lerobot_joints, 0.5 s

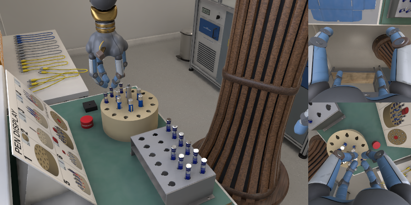R joints 72 86 -90 116 86 -91 150, 586 -399 1017, 1 0 -100, -28 -96 0, 22, tips 0 -21 179, 21 0 178, 0 21 179, -21 -1 179. L joints 52 101 -87 98 102 -91 148, 700 292 1150, 0 0 -100, 20 -98 0, 195, tips 0 110 179, 110 0 179, 0 -110 179, -110 0 179. Torso joints 347. Camera 1229 142 1482, -72 -41 -56, -50 87 1
{"right_j1.pos": 72.5, "right_j2.pos": 86.1, "right_j3.pos": -90.3, "right_j4.pos": 116.4, "right_j5.pos": 86.0, "right_j6.pos": -91.2, "right_j7.pos": 150.1, "right_grip.pos": 11, "right_thumb_x.pos": 0.0, "right_thumb_y.pos": -21.1, "right_thumb_z.pos": 178.9, "right_index_x.pos": 21.2, "right_index_y.pos": -0.3, "right_index_z.pos": 178.4, "right_middle_x.pos": -0.2, "right_middle_y.pos": 20.9, "right_middle_z.pos": 178.8, "right_ring_x.pos": -21.2, "right_ring_y.pos": -0.5, "right_ring_z.pos": 178.9, "left_j1.pos": 52.4, "left_j2.pos": 101.2, "left_j3.pos": -86.6, "left_j4.pos": 98.0, "left_j5.pos": 101.5, "left_j6.pos": -91.5, "left_j7.pos": 147.6, "left_grip.pos": 100, "left_thumb_x.pos": 0.0, "left_thumb_y.pos": 109.7, "left_thumb_z.pos": 178.8, "left_index_x.pos": 109.7, "left_index_y.pos": 0.0, "left_index_z.pos": 178.8, "left_middle_x.pos": 0.0, "left_middle_y.pos": -109.7, "left_middle_z.pos": 178.9, "left_ring_x.pos": -109.8, "left_ring_y.pos": 0.0, "left_ring_z.pos": 178.8, "t1.pos": 346.6}

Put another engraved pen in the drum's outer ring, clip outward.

{"right_j1.pos": 54.4, "right_j2.pos": 87.1, "right_j3.pos": -89.2, "right_j4.pos": 112.0, "right_j5.pos": 87.1, "right_j6.pos": -91.6, "right_j7.pos": 151.0, "right_grip.pos": 12, "right_thumb_x.pos": 0.0, "right_thumb_y.pos": -21.1, "right_thumb_z.pos": 179.0, "right_index_x.pos": 21.4, "right_index_y.pos": -0.3, "right_index_z.pos": 178.4, "right_middle_x.pos": -0.2, "right_middle_y.pos": 21.3, "right_middle_z.pos": 179.0, "right_ring_x.pos": -21.2, "right_ring_y.pos": -0.5, "right_ring_z.pos": 178.1, "left_j1.pos": 52.5, "left_j2.pos": 101.2, "left_j3.pos": -86.7, "left_j4.pos": 98.2, "left_j5.pos": 101.5, "left_j6.pos": -91.4, "left_j7.pos": 147.7, "left_grip.pos": 100, "left_thumb_x.pos": 0.0, "left_thumb_y.pos": 109.7, "left_thumb_z.pos": 178.8, "left_index_x.pos": 109.7, "left_index_y.pos": 0.0, "left_index_z.pos": 178.8, "left_middle_x.pos": 0.0, "left_middle_y.pos": -109.7, "left_middle_z.pos": 178.9, "left_ring_x.pos": -109.8, "left_ring_y.pos": 0.0, "left_ring_z.pos": 178.8, "t1.pos": 347.6}
